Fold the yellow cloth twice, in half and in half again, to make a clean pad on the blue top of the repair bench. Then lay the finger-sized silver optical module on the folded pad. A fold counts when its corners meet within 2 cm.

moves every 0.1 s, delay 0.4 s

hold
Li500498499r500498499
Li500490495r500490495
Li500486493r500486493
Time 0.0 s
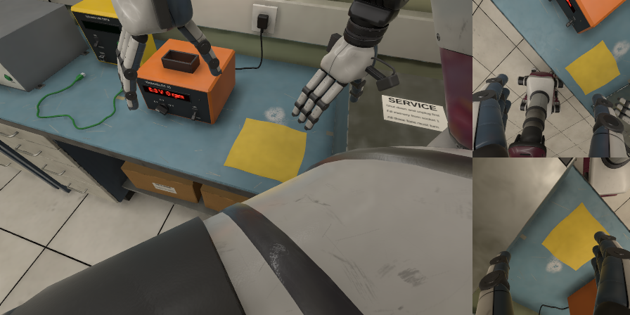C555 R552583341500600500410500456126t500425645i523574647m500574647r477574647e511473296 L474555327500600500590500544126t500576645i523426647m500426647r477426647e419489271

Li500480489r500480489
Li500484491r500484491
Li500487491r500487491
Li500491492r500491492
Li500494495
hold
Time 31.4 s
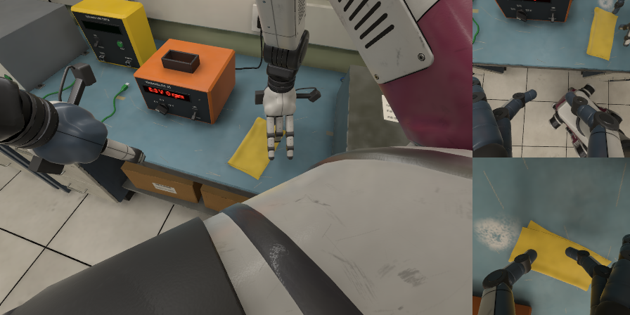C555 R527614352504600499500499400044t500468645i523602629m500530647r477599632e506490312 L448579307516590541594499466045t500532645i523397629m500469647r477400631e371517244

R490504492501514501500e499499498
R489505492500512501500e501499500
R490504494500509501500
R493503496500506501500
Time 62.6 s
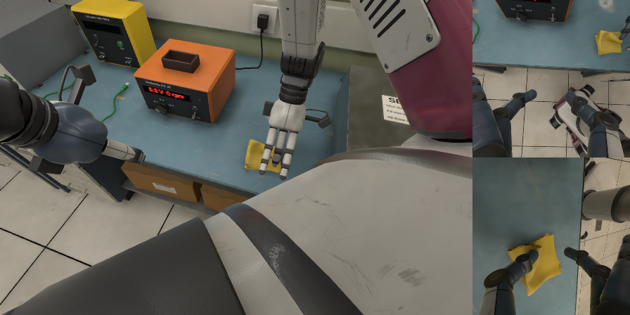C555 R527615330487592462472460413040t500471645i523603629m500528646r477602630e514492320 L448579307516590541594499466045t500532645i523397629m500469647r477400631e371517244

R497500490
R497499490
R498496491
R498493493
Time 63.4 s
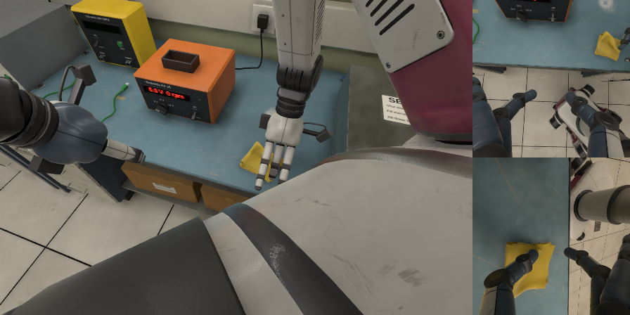C555 R524616321488592462472460413040t500471645i523603629m500528646r477602630e513490317 L448579307516590541594499466045t500532645i523397629m500469647r477400631e371517244

hold
R500500501
R500499501
R502495505502498500500
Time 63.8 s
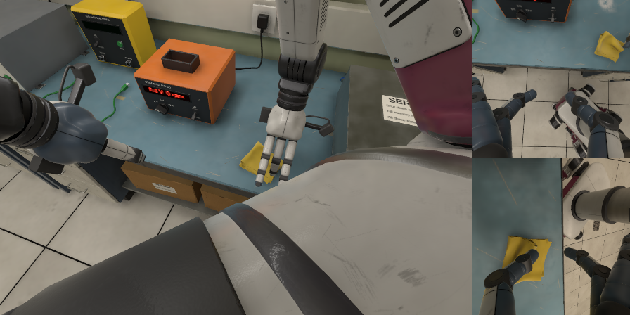C555 R524610321487592462472460413040t500471645i523603629m500528646r477602630e512486313 L448579307516590541594499466045t500532645i523397629m500469647r477400631e371517244

R504491511504495500500
R506487518506493500500
R508486523508491499500
R510488529510489498500
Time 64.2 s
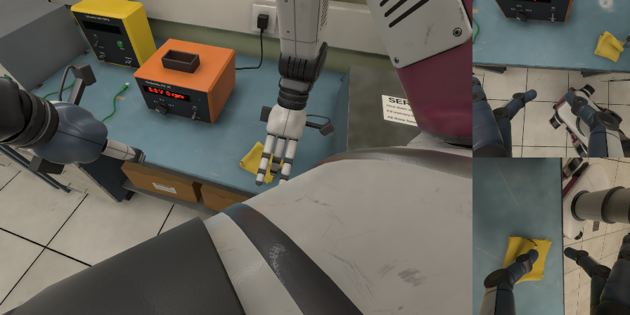C555 R524610321487592462472460413040t500471645i523603629m500528646r477602630e512486313 L448579307516590541594499466045t500532645i523397629m500469647r477400631e371517244

R511492533511487497500e503494496
R512496535512486497500e504497500
R513498536512486497500e502500502
R513499537512486496500e500504504
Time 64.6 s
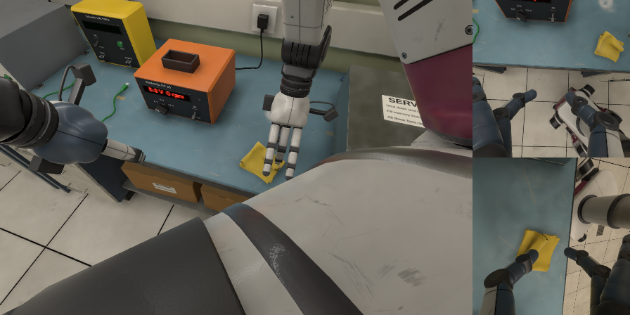C555 R527605329491595469480468407040t500471645i523603629m500528646r477602630e512482310 L448579307516590541594499466045t500532645i523397629m500469647r477400631e371517244

R512500537511485495500e500505505
R513502537511486494500e501506507
R513502537511486494500
R513502537510486494500
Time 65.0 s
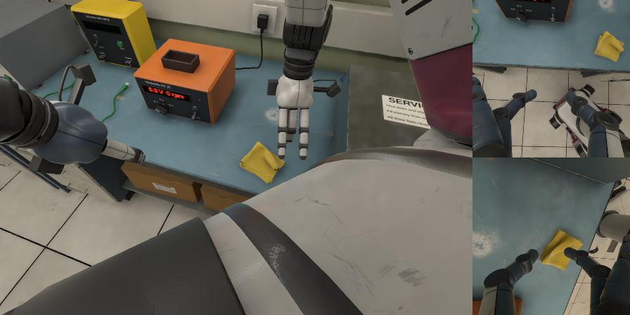C555 R532603343500599484499484401040t500471645i523603629m500528646r477602630e513481309 L448579307516590541594499466045t500532645i523397629m500469647r477400631e371517244

R513503538510486493500
R513503539510486492500
R513503538510486491500e494515509
R513503537509486491500e494517510
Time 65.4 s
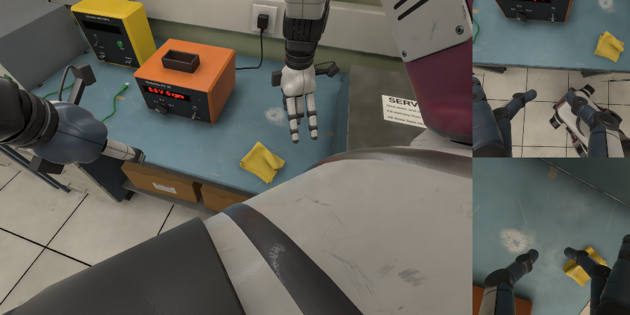C555 R538604360509600501519499402040t500471645i523603629m500528646r477602630e514484312 L448579307516590541594499466045t500532645i523397629m500469647r477400631e371517244

R513504537509486491500e495519511
R513504538509486490500e494521511
R514504538509487489500
R513504538508487489500
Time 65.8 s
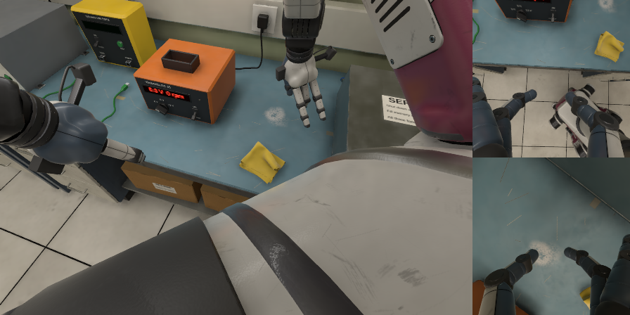C555 R544605376518597517540508409040t500471645i523603629m500528646r477602630e513489317 L448579307516590541594499466045t500532645i523397629m500469647r477400631e371517244

R513505537508487489500
R512506534508488488500
R511506532507488487500e491530509
R512507535506490488500e495534511
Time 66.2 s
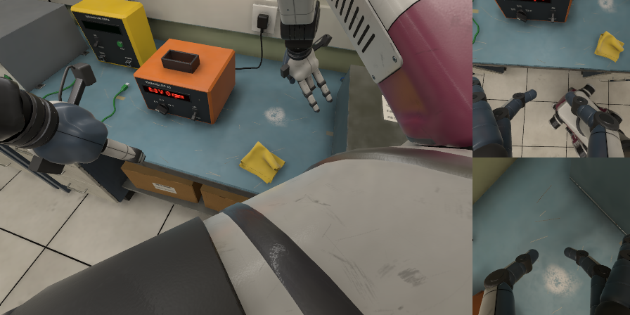C555 R550606393527591533559511420040t500471645i523603629m500528646r477602630e512498322 L448579307516590541594499466045t500532645i523397629m500469647r477400631e371517244

R514508540505492490500e502536514
R514509538504494494500e509532515
R512509533503497497500
R509505525502499498500
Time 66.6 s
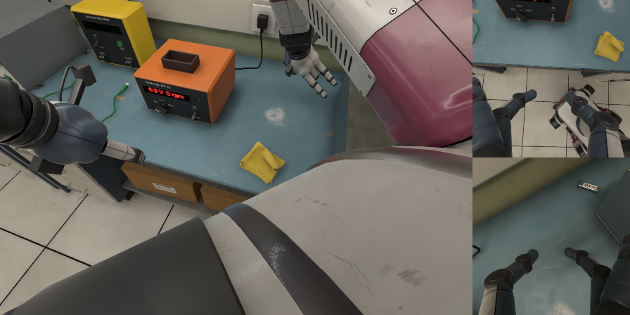C555 R556608408535581547574507433040t500471645i523603629m500528646r477602630e510508327 L448579307516590541594499466045t500532645i523397629m500469647r477400631e371517244

R506504518
R504502509
hold
R500500500
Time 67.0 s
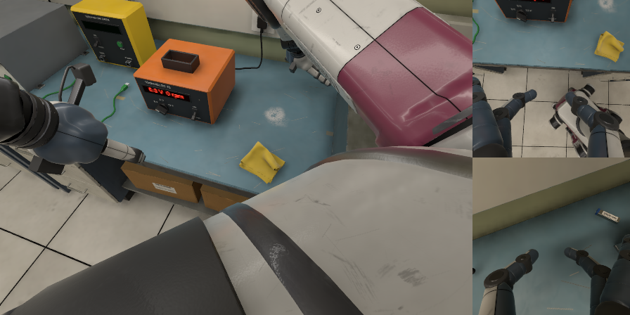C555 R562611424538575554580502440040t500471645i523603629m500528646r477602630e513522333 L448579307516590541594499466045t500532645i523397629m500469647r477400631e371517244

hold
Rt500499500
Rt500493502m500507502
Rt500478505m500521504
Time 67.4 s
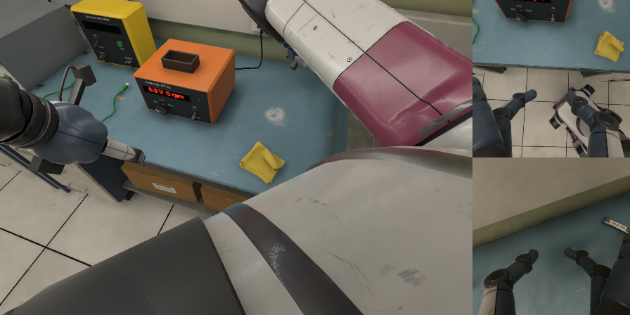C555 R564612429539574554581501441040t500471645i523603629m500528646r477602630e515527334 L448579307516590541594499466045t500532645i523397629m500469647r477400631e371517244

Rt500463503m500536503
Rt500463499m500538498
Rt500470496m500528496
Rt500483496
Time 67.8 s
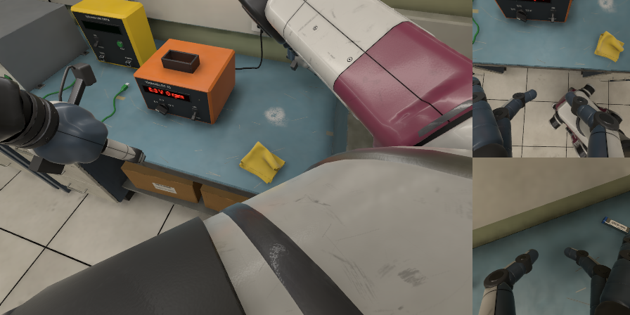C555 R564612429539574555581501441042t500470645i523603629m500529647r477602630e515527335 L448579307516590541594499466045t500532645i523397629m500469647r477400631e371517244

Rt500491497
hold
R500500500500499500500t500502499m500496500
R503500501502496500500t500511499m500488500
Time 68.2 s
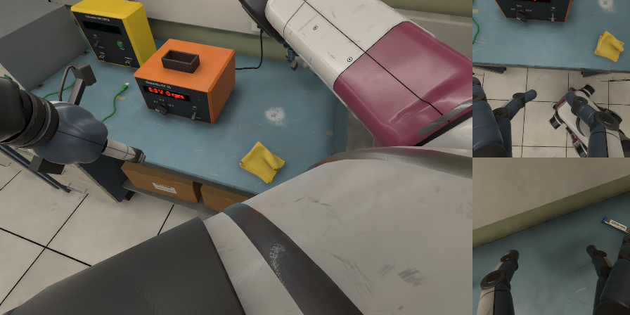C555 R564612429539574555581501441117t500433648i523603629m500568648r477602630e515527335 L448579307516590541594499466045t500532645i523397629m500469647r477400631e371517244

R506501503504494499500
R512502504506491498500t500510499m500490499
R517503505507489497500t500508499m500490499
R522504506508487497500t500507500m500489500e559480514
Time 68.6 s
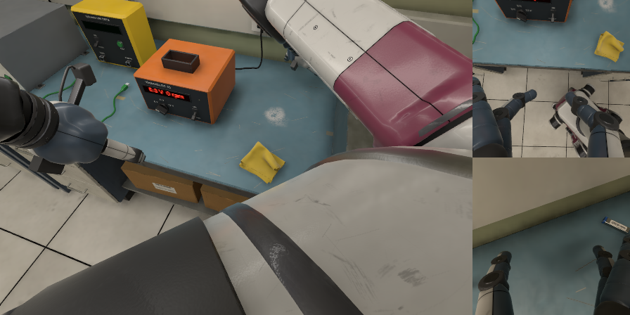C555 R564612429539574555581501441126t500426645i523603629m500573647r477602630e516527335 L448579307516590541594499466045t500532645i523397629m500469647r477400631e371517244

R525505507509488497500t500506500m500488500e573485513
R525506507507491498500t500506500m500487498e565495509
R524506506504495499500t500507500m500488495e549503505
R518506505t500508500m500487489e534506503
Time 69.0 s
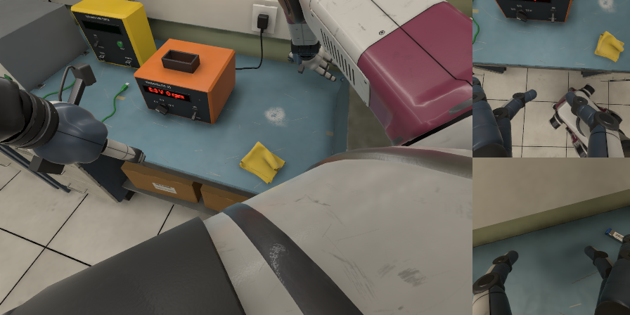C555 R568613431533568565588503452103t500438645i523603629m500559647r477602630e526520338 L448579307516590541594499466045t500532645i523397629m500469647r477400631e371517244

R513504503t500509500m500487486e523504501
R507503501t500509498m500489489
Rt500509494m500490494
R500501500t500510491m500498498
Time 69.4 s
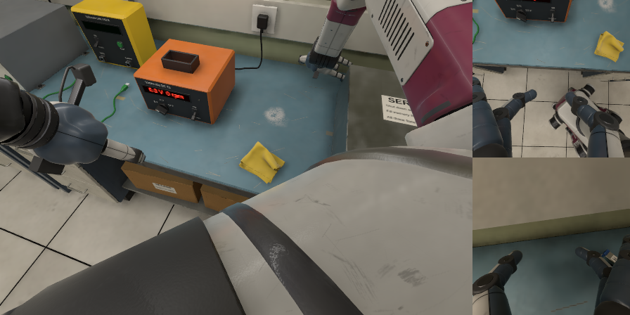C555 R578615434527561575593503464080t500445645i523603629m500543645r477602630e550518342 L448579307516590541594499466045t500532645i523397629m500469647r477400631e371517244

Rt500510488m500495499
Rt500512488
Rt500510492m500497500
Rt500508496
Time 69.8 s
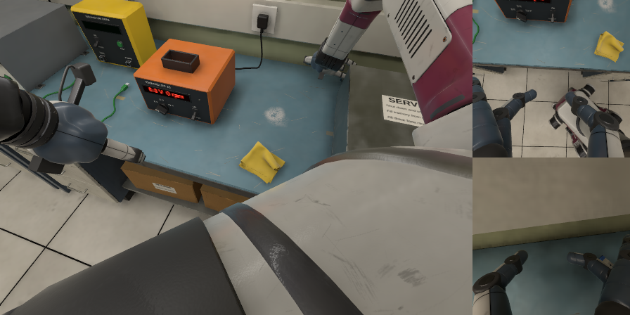C555 R582616435526560575593504464056t500455644i523603629m500529631r477602630e556519342 L448579307516590541594499465045t500532645i523397629m500469647r477400631e371517244

Rt500503501
Rt500498503i500498502m500492497r500499500
R500501500t500503500i500500499m500499500r500501499
R501503500t500503499r500502498
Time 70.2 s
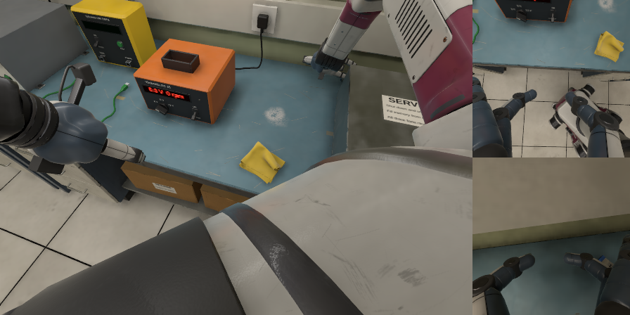C555 R582616435526560575593504464038t500469630i523603629m500524630r477602630e556519342 L448579307516590541594499466045t500532645i523397629m500469647r477400631e371517244

R501504500m500504501r500503498
R501505500i500504497r500504497
R500504500i500504496r500502498
R500504500
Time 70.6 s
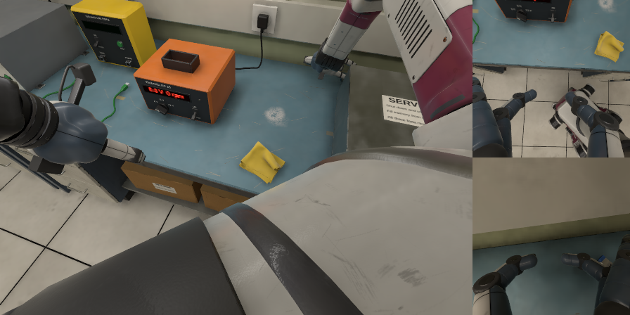C555 R582616435526560575593504464032t500471631i523602630m500520629r477599632e556519342 L448579307516590541594499466045t500532645i523397629m500469647r477400631e371517244

R500504500i500501499
R500504500
R500500500r500501499
hold
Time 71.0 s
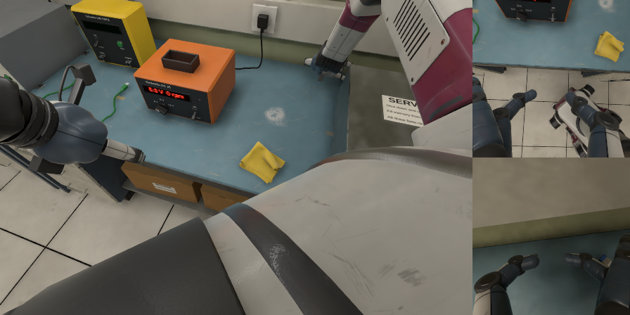C555 R582618435526560575593504464032t500474629i523602630m500524630r477602629e557521342 L448579307516590541594499466045t500532645i523397629m500469647r477400631e371517244

hold
Rr500502498
hold
Rr500502497
